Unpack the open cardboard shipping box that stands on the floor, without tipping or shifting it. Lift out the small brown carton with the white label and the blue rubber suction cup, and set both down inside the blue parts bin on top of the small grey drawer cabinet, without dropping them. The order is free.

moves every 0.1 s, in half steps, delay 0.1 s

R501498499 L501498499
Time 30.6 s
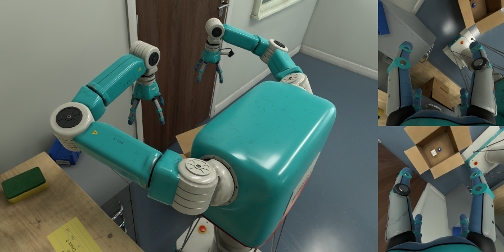C541 R535656518500600500435500424126t500427623i572500623m500572623r428500623e603625521 L475645431500600500565500576126t500573623i573500623m500427623r427500623e441610370

Ri502500499r498500499
Ri509500496r491500496
R501496499i512500494r488500494 L501496499
Ri520500487r480500487
hold
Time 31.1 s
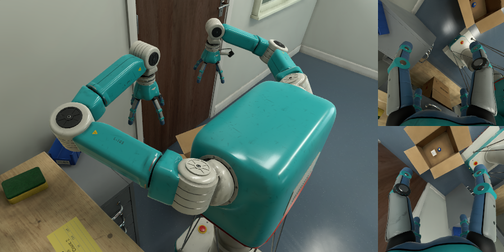C541 R535656518500600500435500424126t500427623i582500619m500572623r418500619e603625521 L475645431500600500565500576126t500573623i573500623m500427623r427500623e441610370

hold
Ri506500496r494500496
hold
Rt500501500m500499500
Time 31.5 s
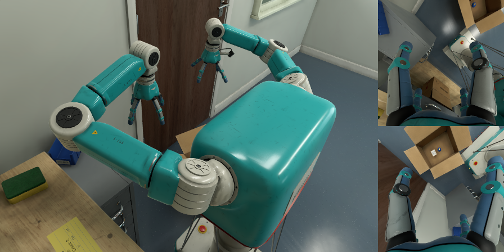C541 R535656518500600500435500424126t500427623i596500609m500572623r404500609e603625521 L475645431500600500565500576126t500573623i573500623m500427623r427500623e441610370

R504510498503502500500t500509500m500491500 L507486498501498499500e500490497
R510530498507506498500t500512500m500488500e518494501 L514470499503496494500e500468494
R514552496508510497500t500511500m500489500e523488499 L523450499505494491500e505448486
R517568496511512497500t500508499m500490499e523496499 L528436496508490488500e506442484
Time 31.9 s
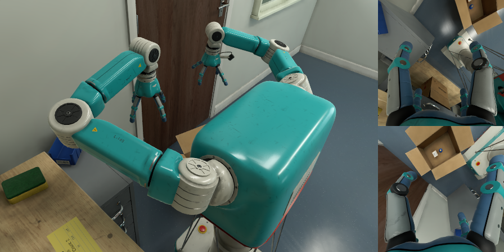C541 R536661518501600503433503426111t500437623i596500608m500562624r404500608e605625521 L477641431503600501563497577126t500573623i573500623m500427623r427500623e441607370

R518584498511514497500t500506500m500490500e518514498 L534424496508488485500e506452487
R523594499513516498500t500505500m500489500 L541416497509486481500e508462494
R524598500513518498500t500506500m500488500 L545408498509486481500
R528600501511518499500t500507500m500489500 L545404495510486482500
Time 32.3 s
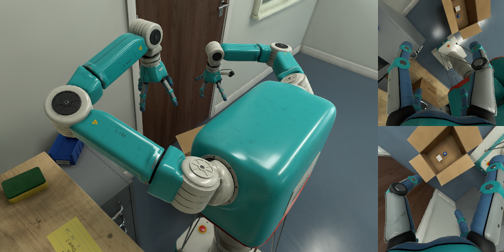C541 R540680518505599512425511435091t500445623i596500608m500550623r404500608e609628521 L485624431515599509555485582126t500573623i573500623m500427623r427500623e442596367

R530602503511516502500t500508500m500489500 L545402495512486481500
R530602503511516502500t500508500m500488500 L547400496510486480500
R530600503509516502500t500507500m500488500e525558485 L547402496509486481500
R533598505507516507500t500507500m500487500e529552483 L544404496509486481500
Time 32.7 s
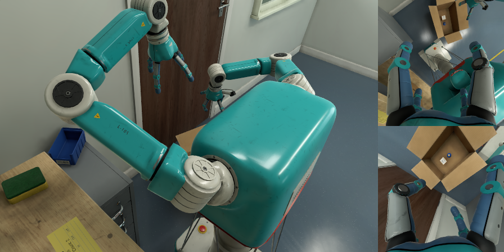C541 R547704519506598519417516447068t500455623i596500608m500537624r404500608e614638519 L496603430527594519542471586126t500573623i573500623m500427623r427500623e446587367

R537598507506516508500t500512500m500489500 L542404498510486480500
R537600507506514508500t500512500m500494500 L544404496512486481500
R539600508505514510500t500512500m500496500 L547404496510486482500
R539598508505514513500t500503499m500494498 L547404496509486481500
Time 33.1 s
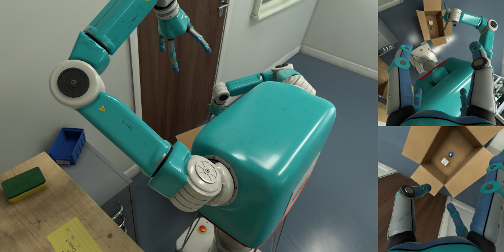C541 R554727520503597523411513457044t500468623i596500608m500526624r404500608e620648515 L505582430538588529528459587126t500573623i573500623m500427623r427500623e450579367

R539596508504512514500t500509497i497500503m500484494r503500503 L545406495509486481500
R540592509501512514500t500502499i500500501m500498499r500500501 L542412495510486482500
R543592512501512517500t500508498i498500502m500493497r502500502 L540422498509488484500
R543592512501512517500t500500502i501500499m500508503r499500499 L535434500508490485500
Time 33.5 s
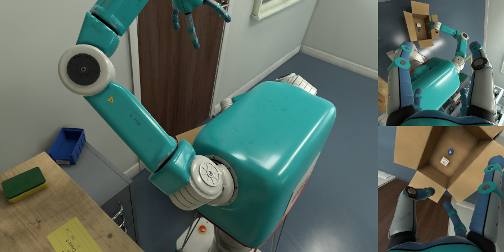C541 R563749523495597524406504467029t500475622i595500609m500517621r405500609e626658509 L515562429545580540512450586126t500573623i573500623m500427623r427500623e457569367

R540584512499510516500t500500501i501500499m500501500r499500499 L527446500507492490500
R534568510501508514500t500499502m500507503 L518458498505494491500
R527552509501506511500i502500498r498500498 L513474498
R520538508499504510500
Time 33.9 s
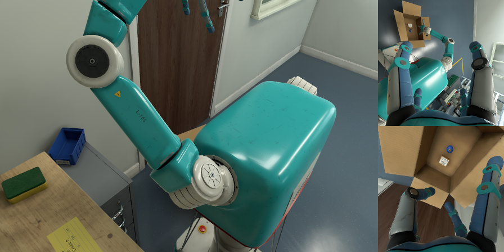C541 R571767525487596525404493474032t500476623i595500610m500521622r405500610e631666503 L520552430549574545503446584126t500573623i573500623m500427623r427500623e462564367

R513522504m500502500 L501496499
hold
hold
R500496500
